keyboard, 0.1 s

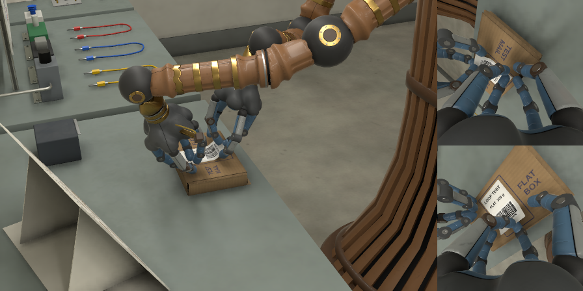R -33 779 1465, -45 88 -13, 85 47 24, 0, tips 0 3 170, 60 0 179, 0 15 180, -60 0 179. L -101 779 1373, 33 87 35, 10 34 -94, 17, tips 0 22 183, 14 0 179, 0 -14 179, -24 -2 183. Base. Camera 847, -2 47 88, 100 4 0

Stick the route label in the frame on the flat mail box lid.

L> d1 r1 w8 z4 thumb 0 -2 0 ring 2 0 0
